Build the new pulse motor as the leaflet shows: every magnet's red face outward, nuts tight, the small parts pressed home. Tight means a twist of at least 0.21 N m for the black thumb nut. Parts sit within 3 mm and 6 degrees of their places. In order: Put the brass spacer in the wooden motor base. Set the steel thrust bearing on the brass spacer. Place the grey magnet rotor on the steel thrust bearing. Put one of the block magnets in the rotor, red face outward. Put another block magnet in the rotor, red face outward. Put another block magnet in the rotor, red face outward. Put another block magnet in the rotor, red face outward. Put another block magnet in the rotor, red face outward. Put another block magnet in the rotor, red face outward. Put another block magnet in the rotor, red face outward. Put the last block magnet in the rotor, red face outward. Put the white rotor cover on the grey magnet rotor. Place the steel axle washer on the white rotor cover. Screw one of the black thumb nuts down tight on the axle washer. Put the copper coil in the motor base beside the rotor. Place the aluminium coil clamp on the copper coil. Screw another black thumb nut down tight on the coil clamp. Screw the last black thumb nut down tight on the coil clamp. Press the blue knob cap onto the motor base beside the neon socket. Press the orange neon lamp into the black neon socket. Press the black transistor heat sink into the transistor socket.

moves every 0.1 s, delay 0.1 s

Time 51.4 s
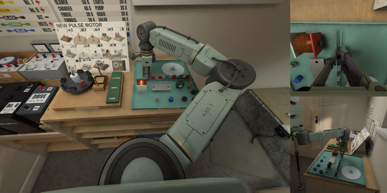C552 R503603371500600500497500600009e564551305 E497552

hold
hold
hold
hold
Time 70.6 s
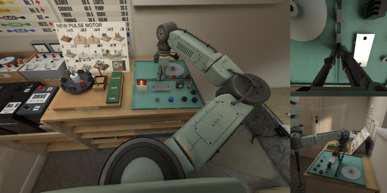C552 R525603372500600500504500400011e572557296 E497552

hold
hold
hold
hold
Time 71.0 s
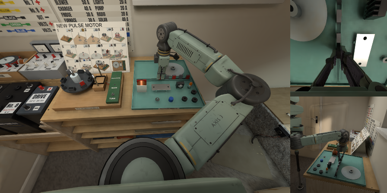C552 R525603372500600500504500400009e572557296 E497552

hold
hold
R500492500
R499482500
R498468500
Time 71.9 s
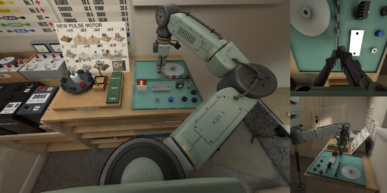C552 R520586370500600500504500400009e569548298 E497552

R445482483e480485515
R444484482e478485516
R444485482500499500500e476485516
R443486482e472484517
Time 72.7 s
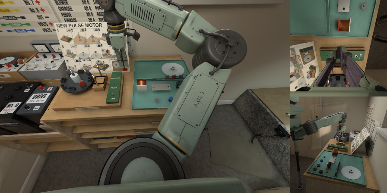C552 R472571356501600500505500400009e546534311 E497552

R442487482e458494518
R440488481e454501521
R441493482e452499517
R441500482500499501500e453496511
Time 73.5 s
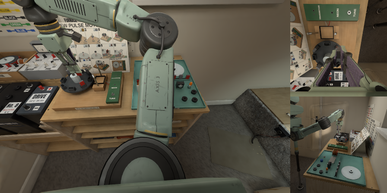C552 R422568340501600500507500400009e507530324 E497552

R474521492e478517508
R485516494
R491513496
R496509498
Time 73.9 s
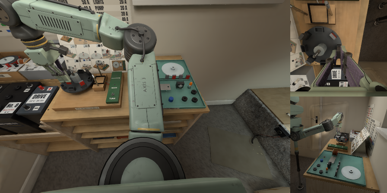C552 R408577336500600500507500400009e496537327 E497552

R497506500
hold
R500501500
hold
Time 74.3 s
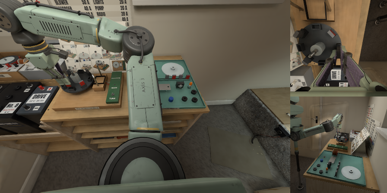C552 R407580335500600500507500400009e495538328 E497552

hold
hold
R500504500
R500508501
R500511501
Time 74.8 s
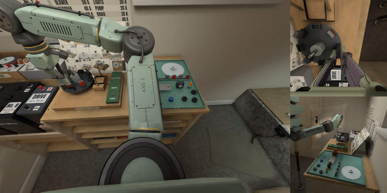C552 R407580335500600500507500400009e495538328 E497552

R500512500
R500511500
R500509501
R499507501500501500500
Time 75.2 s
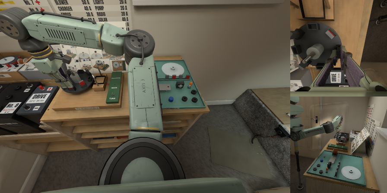C552 R407585335500600500507500400009e496541329 E497552

R499505500500502500500
R500503500
hold
hold
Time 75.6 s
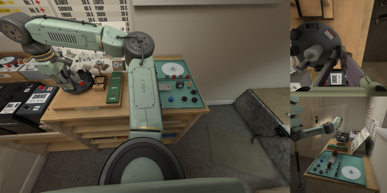C552 R407588335500600500505500400009e496542329 E497552

hold
R500500501500500500515
R500500500500500500512
R500501500
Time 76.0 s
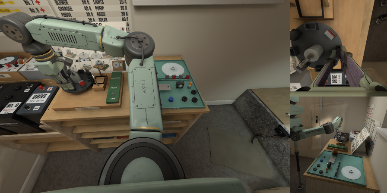C552 R407588336500600500505500400012e496542329 E497552

Re500496499
hold
hold
hold
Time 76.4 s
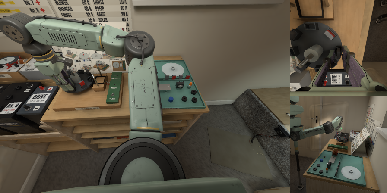C552 R407588336500600500505500400021e496542329 E497552

hold
R500492500
R501483501
R508472502
R517465504
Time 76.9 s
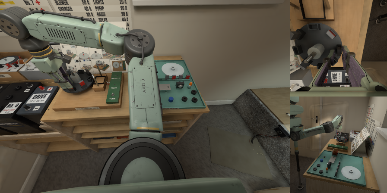C552 R407583336500600500505500400021e496540329 E497552

R534470510e527486494
R550480515e542491494
R557489517e549498494
R559494517500501499500e550503493
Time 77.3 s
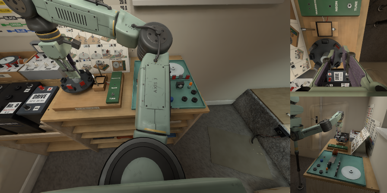C552 R424571341499600500505500400021e507535326 E497552

R560498517e549506491
R561503517e549509489
R560509516e548513487
R559513514e547516485
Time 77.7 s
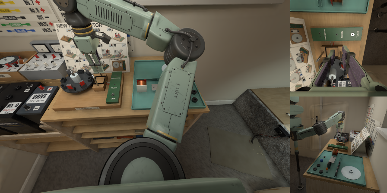C552 R450571348500600500504500400021e529538322 E497552

R561515515e546516482
R562516517e544504474
R559516517500501500500e539502473
R555515516e532508478
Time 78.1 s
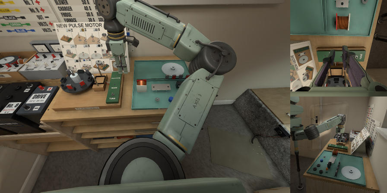C552 R477578355500600500504500400021e550543314 E497552

R556514516e529512479
R558513516e526500474
R561513518500501499500e524499473
R560512518e520506479
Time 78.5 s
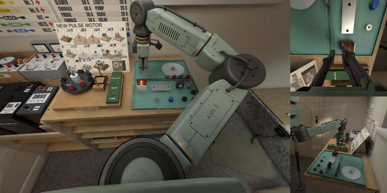C552 R502584362500600500504500400021e564546303 E497552

R556514518e516512485
R552514517e513511488
R543512513e510510491
R533510509e507507493
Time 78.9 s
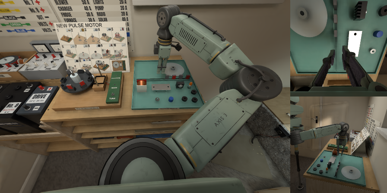C552 R526590370499600500503500400021e571550295 E497552

R523507506
R514503503
R509502502
R506501501
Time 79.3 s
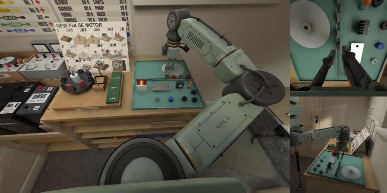C552 R535592372500600500503500400021e573552293 E497552

hold
hold
R500500500
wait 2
R500505500
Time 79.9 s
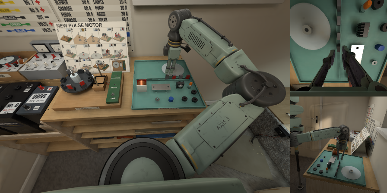C552 R536592372500600500503500400021e574552293 E497552

R500511500
R500517499
R500520499
R500518500e503507498
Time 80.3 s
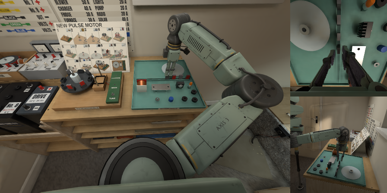C552 R536597372500600500503500400021e575555292 E497552

R500513500e501503500
R500506500
hold
hold
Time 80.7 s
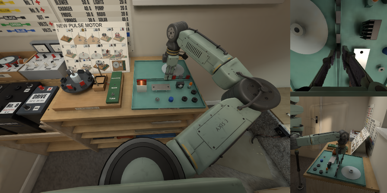C552 R536603372500600500503500400021e575557292 E497552

R500500500500500500479
hold
hold
hold
hold
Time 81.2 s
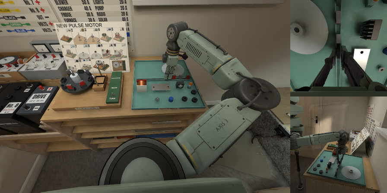C552 R536603372500600500503500400010e575557292 E497552

hold
hold
hold
hold
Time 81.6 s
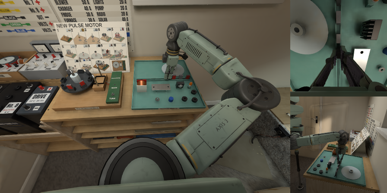C552 R536603372500600500503500400009e575557292 E497552

hold
R499493500
R498484500
R497471500
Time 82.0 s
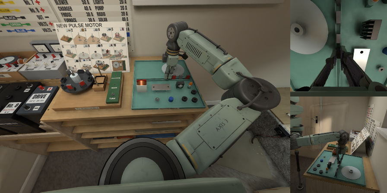C552 R536602372500600500503500400009e575557292 E497552

R494460499e492478503
R480460500e487476508
R464468501e483481515
R449477502e478484521
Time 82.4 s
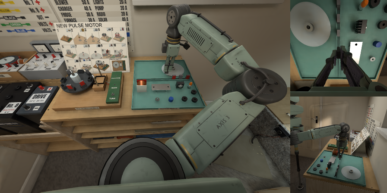C552 R532587372500600500503501400009e572549294 E497552

R442484502500499500500e475486524
R439487502e472489525
R441488501e471489524
R441486501e468488523
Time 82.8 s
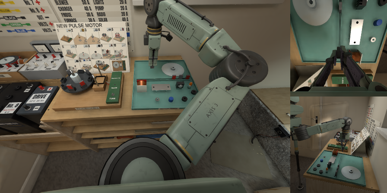C552 R508579373501600500504500400009e561543304 E497552

R443485500e466488522
R441485499e463489521
R440486499500499501500e460489520
R441488498e458489518
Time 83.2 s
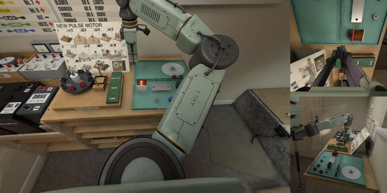C552 R482572373501600500504500400009e545537314 E497552

R442488499
R440487499
R439488500e448493513
R438492501501499500500e445494510
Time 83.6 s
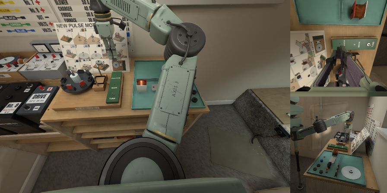C552 R456567372500600499505499400009e525534322 E497552

R440497501e446498507
R445506500e452504506
R449515500e457509505
R452523500e461512504
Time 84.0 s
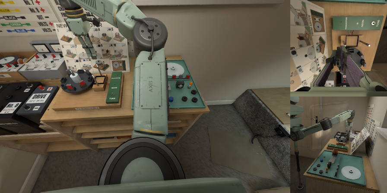C552 R430565372501600500505500400009e501533325 E497552

R455526501e462514503
R464523502e469514502
R474518502e478510500
R484514501e488506500
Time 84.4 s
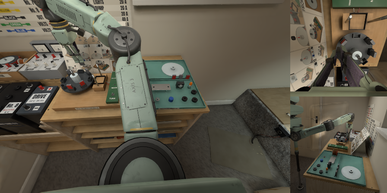C552 R411575372501600500505500400009e484539327 E497552

R491510500
R496507500500499500500
R498504500
R499502500
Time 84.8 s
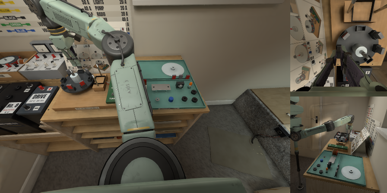C552 R406580372500600500506500400009e480541327 E497552

hold
hold
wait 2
R499504499
R498509498
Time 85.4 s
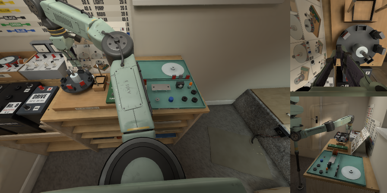C552 R405580372500600500506500400009e480541327 E497552

R498511498
R499511498
R499510499
R499507500
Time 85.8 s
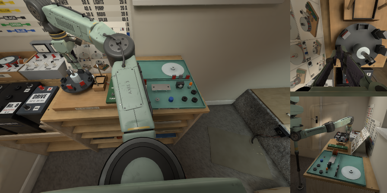C552 R405585371500600500506500400009e481543328 E497552

R499503500
hold
hold
R500500500500500500514
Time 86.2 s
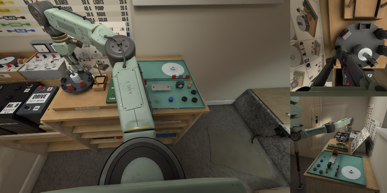C552 R404587371500600500506500400009e481544328 E497552

R500500500500500500512
hold
hold
hold
